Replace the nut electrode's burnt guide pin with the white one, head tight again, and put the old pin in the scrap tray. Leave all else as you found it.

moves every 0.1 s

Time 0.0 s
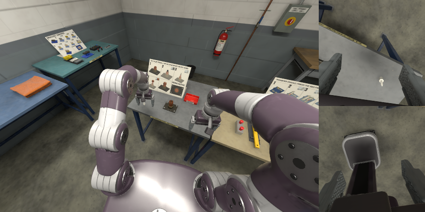C550 R552626316500600499599500487094e551533257 L475647379500600500401500513094e466554320

R500499499 L500499499
B503501499
B511505497
B522510493
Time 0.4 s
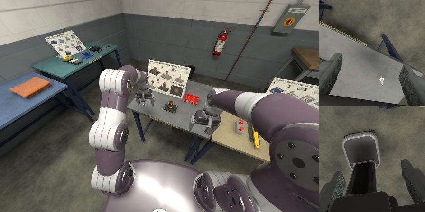C550 R552625317499600500599501487094e551533258 L474646380499600500401499513094e465554321

B533515490
B543519487
B551523485
B556525483
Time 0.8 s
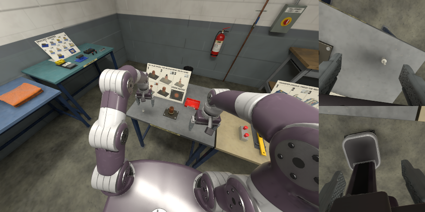C550 R552626317499600499599500487094e552533254 L475647379500600500401500513094e466554317

B560526482
B562527482
B561527482
B557526483
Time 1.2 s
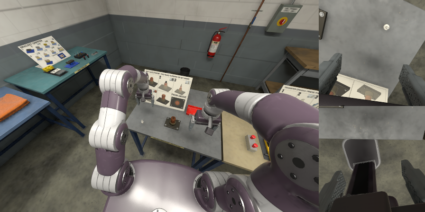C550 R552626316499600499599500487094e552533253 L475647379500600499401500513094e467554316

B552523484
B545520487
B537516489
B526512492
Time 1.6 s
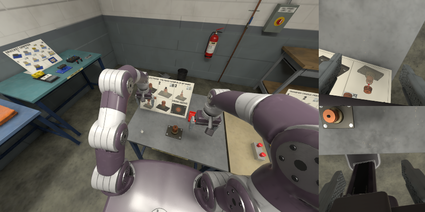C550 R552626316500600499599500487094e552533254 L475647378500600499401500513094e466554317

B515507496
hold
hold
hold
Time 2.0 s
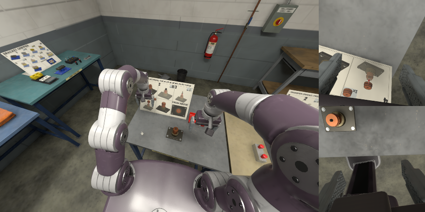C550 R552625316500600499599500487094e551533256 L475647378500600500401500513094e466554320

hold
hold
hold
hold
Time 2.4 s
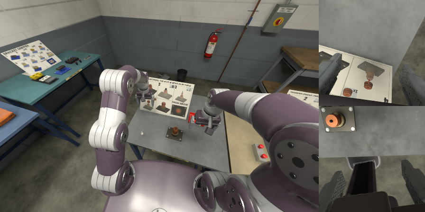C550 R552626316499600499599500487094e551533256 L475647379500600499401500513094e466554319

hold
hold
hold
R505503499500492500500 L505500496500509500500
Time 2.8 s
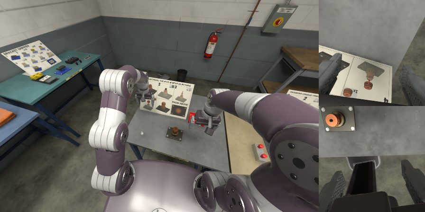C550 R552626316499600499599500488094e551533257 L475647379500600500401500514094e466554320

R510506498500483500500 L511501492500520500493
R516509496500474500500e501496506 L517502487500531500500e504499497
R520511495501468499500 L521502484500538500495e510497491
R522513495501464499500 L523502482501542500500e511496491
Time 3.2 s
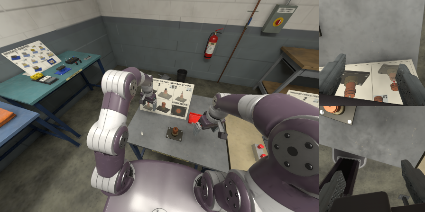C550 R560631315499600500596501528094e551533259 L482649373499600500419500558082e469553317

R523514495500463499500 L524503482500543500495e511496491
R522513495500464499500 L524503483500544500500e511497493
R520512495500467499500 L523503483500544500495e511498493
R515509496500474499500 L523503482500543500500e511498492
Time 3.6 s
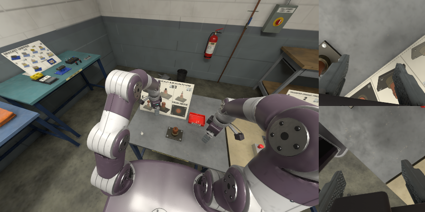C550 R568636314499600499571501571094e553534262 L492650367499600501470499595072e474552314

R511506497500482499500 L523503482500543499495e511498493
R505503498500491499500 L523503482499544499500e511499494
L523503483500544500495e512499494
L524503483500544500500e512500493
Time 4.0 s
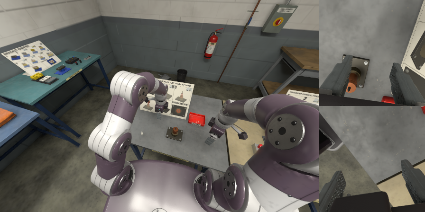C550 R570638313500600499562501578094e554534264 L503652360499600500533500594062e478551311

R500499499501500500500 L524502483500544500500e512500493
L523502482500543499500e512500493
L523503482500543499500e512500493
R499499499 L523503482500544500500e513502494
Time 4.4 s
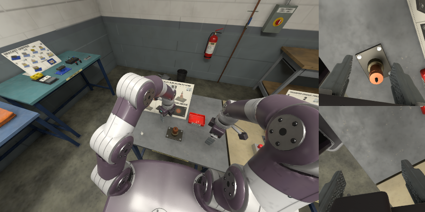C550 R570637313500600500562500579094e554534264 L513654353500600500583500556062e483551308

L523503483500544500500e513502494
L523503483499543499500e513502494
L523504483499543499500e513503494
L521505484500543500500e513504494
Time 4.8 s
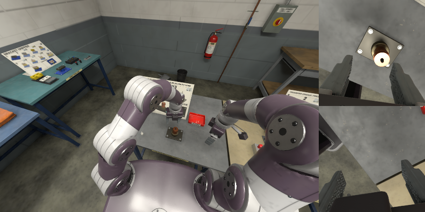C550 R570637313500600500562500579094e554534264 L523655346499600500600501495062e489552305

L519507485500540500500e512505496
L515513488500530499500e512507499
L511516491500519499500e511508502
L505512495500509499500e507506502
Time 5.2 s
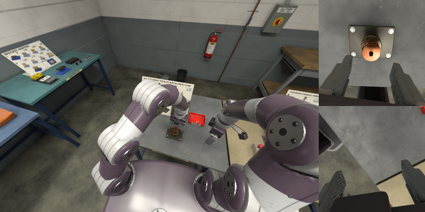C550 R570637314500600500562500579094e554534264 L529661342499600500590501457062e494555305

Le502502500
hold
hold
hold
hold
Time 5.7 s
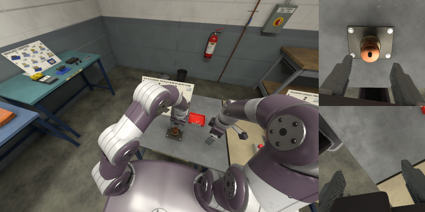C550 R570637314500600500562500579094e554534264 L529661342500600500590500456062e494556305

R499499499 L499498499
R498498498
hold
hold
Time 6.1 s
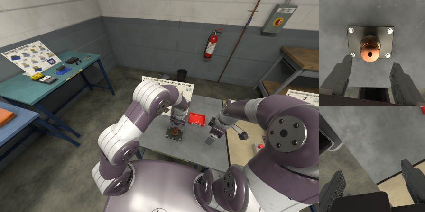C550 R570637313500600500562500579094e554534263 L529661342500600500590500456062e494555305

hold
L498510500500499500494
L498522501
L498526502
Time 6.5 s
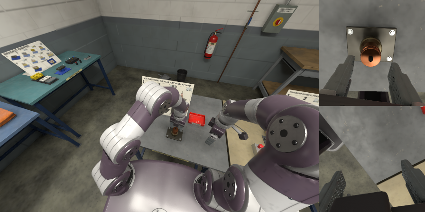C550 R570637313500600500562500579094e554534263 L529667342500600500590500457056e496558307

L498524501
L498521500
L499517499
L499509499
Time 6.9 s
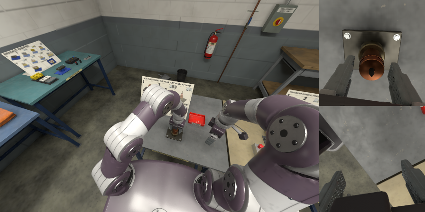C550 R570637313500600500562500579094e554534263 L528676342500600500590500457056e498563310

L499503499
hold
L499499499500499500470
hold
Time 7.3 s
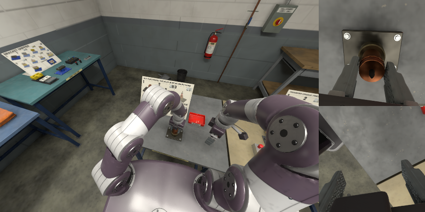C550 R570637313500600500562500579094e554534263 L528676343500600500591500458039e499564311

hold
hold
L500499499500496500500
L500499499500478500500
L500499499500457500500
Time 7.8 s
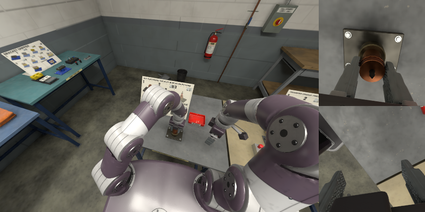C550 R570637313500600500562500579094e554534263 L529676342500600500595500469039e499564311

L499499499500446500500
L499499499500444500500
L499499499500444500500
L498499499500445500500
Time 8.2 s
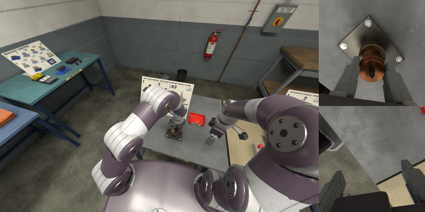C550 R570637313500600500562500579094e553534263 L528676342500600500589500547039e498564310

L498499499500445500500
L498499499500445500500
L498499499500445500500
L497499498500445500500
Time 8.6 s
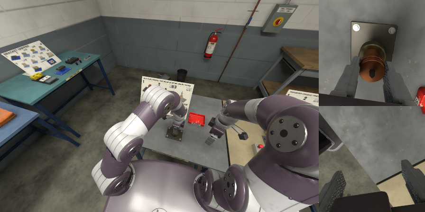C550 R570637313500600500562500579094e553534263 L529676343500600500528500596039e498564310

L497499498500445500500
L497499498499445500500
L497499497499444500500
L497499497499445500500
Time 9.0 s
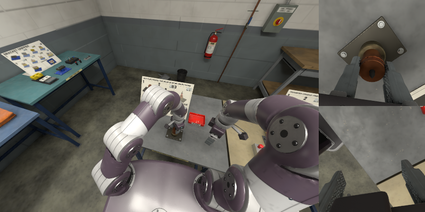C550 R570637313500600500562500579094e553534263 L529676343500600501450500586039e498564310

L497499497499445500500
L498499496499445500500
L498499496499445500500
L498499496499445499500
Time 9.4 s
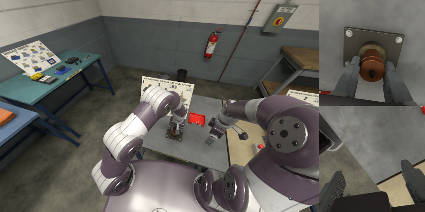C550 R570637313500600500562500579094e554534262 L529676343500600501403499524039e499564309

L498499496499445499500
L499499496499444499500
R499499499 L499499496499445499500
L499499496499445499500
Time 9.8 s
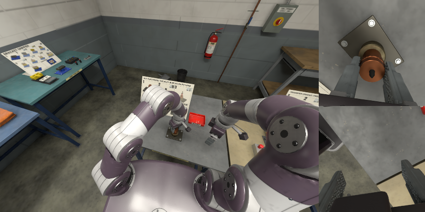C550 R570637313500600500562500579094e554534262 L528676343500600501416500446039e498564310

L500499496499445499500
L500499497499445500500
L500499497499445500500
L500499497499444500500
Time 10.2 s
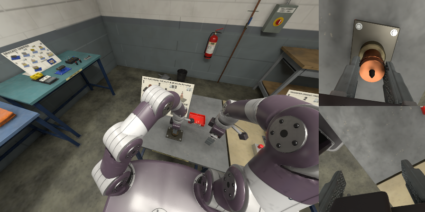C550 R570637313500600500562500579094e554534263 L528676343500600500481500402039e499564310

L500499497499445499500
L500499498500449499500
L500499498500467500500
hold
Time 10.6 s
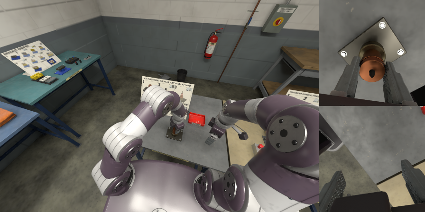C550 R570637313500600500562500579094e554534263 L528676343500600501547501412039e498564310

hold
hold
L500499498499500500514
L500499498500500500510
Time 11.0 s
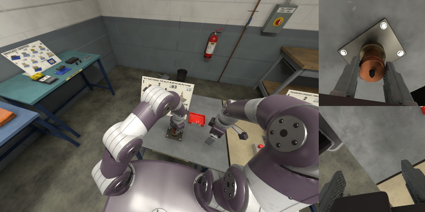C550 R570637313500600500562500579094e554534263 L528676342499600500549500413052e498564310

hold
hold
L499499500500513499500
L499499500500535500500
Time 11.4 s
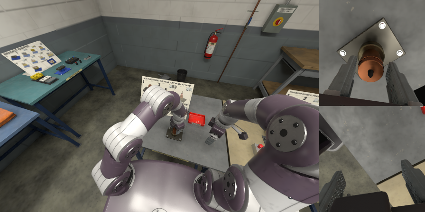C550 R570637313500600500562500579094e554534263 L528676343500600500543500410049e498564310

L499499499500551500500
L499499499500557500500
L499499499500557500500
L499499499500557500500
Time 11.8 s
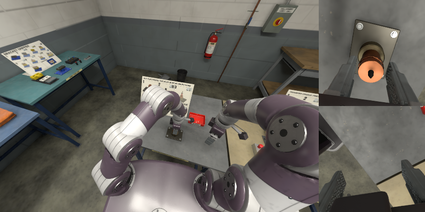C550 R570637313500600500562500579094e554534263 L528675343500600500466500406049e498564310

L499499499500557500500
L499499499500557500500
L499500499500557500500
L499500499500558500500
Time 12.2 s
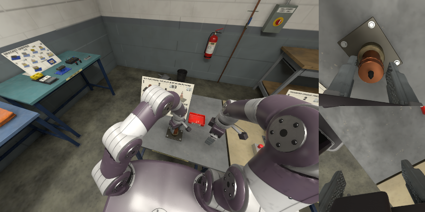C550 R570637313500600500562500579094e554534263 L528676343500600500408500462049e498564310

L499499499500557500500
L499499499500557500500
L499499499500557500500
L499499499500557500500
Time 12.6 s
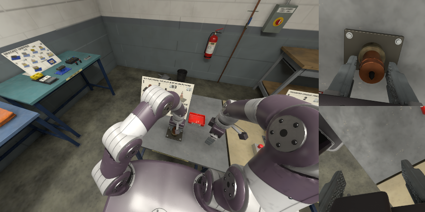C550 R570637313500600500562500579094e554534263 L528676343500600500410500543049e498564310

L499499499500557500500
L499500499501557500500
L499500499501557500500
L499499499500558500500
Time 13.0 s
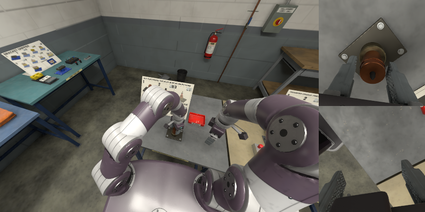C550 R570637313500600500562500579094e554534263 L528676342500600500472500596049e498564310

L499498499500558500500
L499499500500557500500
L500499499501557500500
L500499499501557500500
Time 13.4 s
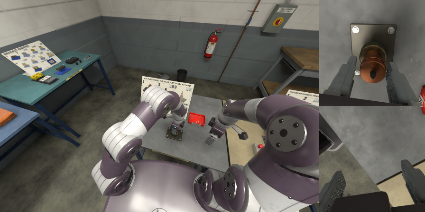C550 R570637313500600500562500579094e554534263 L528676342500600500553500585049e498564310

L499499499500557500500
L499499499500557500500
L499499500500544499500
L499499499500522499500
